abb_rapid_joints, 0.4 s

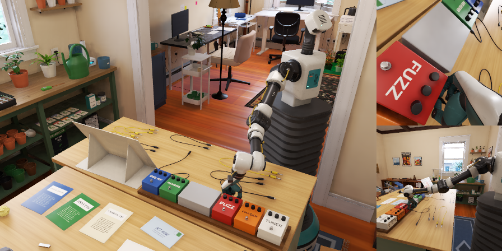R joints 34 46 40 26 -91 115, 364 -675 34, 35 24 -91, -78 -47 -42, 1, tips 19 34 107, 19 57 108, 7 44 69, -10 41 61, -21 40 56. Torso joints 430. Base. Camera 1300 -1359 1051, -79 38 -48, 43 90 0
MoveAbsJ [33.8,46.4,40.2,26.5,-91.3,114.7], vmax, fine, tool0;
g_MoveTo 0.8;
Set_thumb [18.5,34.4,106.7];
Set_index [18.5,56.8,108.2];
Set_middle [6.5,43.5,68.7];
Set_ring [-9.9,40.9,60.9];
Set_little [-21.4,39.6,55.5];
Set_torso [430.0];
Set_base [0.0,0.0,0.0];

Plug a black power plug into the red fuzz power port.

g_MoveTo 6.4;
Set_thumb [18.6,29.3,106.8];
Set_index [18.4,61.9,108.1];
Set_middle [6.5,43.5,69.7];
Set_ring [-9.9,40.9,61.6];
Set_little [-21.1,39.5,56.0];
Set_base [-0.1,0.0,0.0];
